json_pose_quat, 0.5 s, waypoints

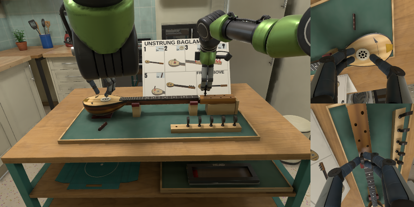R 628 8 1004, -5 1 -100, -99 9 5, 3, tips 0 -10 146, 12 10 147, -12 10 146. L 599 411 1005, 0 0 -100, 35 94 0, 34, tips 0 26 145, 12 -25 146, -12 -25 147. Base. Camera -102 162 1289, 90 6 -44, 4 -100 -5
{"right": {"position": [0.628, 0.008, 1.004], "rotation": [0.014, 0.674, -0.739, -0.020], "gripper": 0.003, "thumb": [0.000, -0.010, 0.146], "index": [0.012, 0.010, 0.147], "middle": [-0.012, 0.010, 0.146]}, "left": {"position": [0.599, 0.411, 1.005], "rotation": [0.001, -0.180, -0.984, 0.001], "gripper": 0.034, "thumb": [0.000, 0.026, 0.145], "index": [0.012, -0.025, 0.146], "middle": [-0.012, -0.025, 0.147]}, "base": [0.000, 0.000, 0.000]}

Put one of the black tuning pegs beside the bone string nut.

{"right": {"position": [0.628, 0.008, 0.999], "gripper": 0.000, "thumb": [0.000, -0.004, 0.143], "index": [0.012, 0.005, 0.145], "middle": [-0.012, 0.004, 0.143]}}
